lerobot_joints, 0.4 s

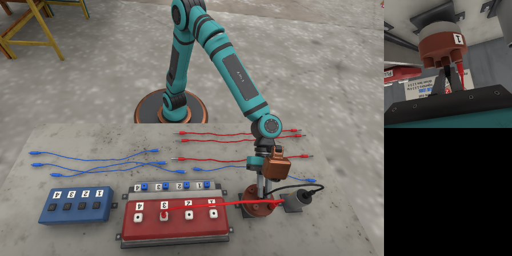R joints -7 6 107 -73 33 90, 861 -20 125, 77 -43 -47, 50 87 1, 14. Base. Camera 892 -355 720, -50 32 -81, 44 89 8
{"j1.pos": -6.9, "j2.pos": 6.1, "j3.pos": 106.8, "j4.pos": -73.1, "j5.pos": 33.0, "j6.pos": 90.0, "grip.pos": 12, "forward.pos": 0.0, "left.pos": 0.0, "turn_left.pos": 0.0}

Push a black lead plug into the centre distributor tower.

{"j1.pos": -7.0, "j2.pos": 6.1, "j3.pos": 106.8, "j4.pos": -73.1, "j5.pos": 33.1, "j6.pos": 89.9, "grip.pos": 0, "forward.pos": 0.2, "left.pos": 0.0, "turn_left.pos": 0.0}
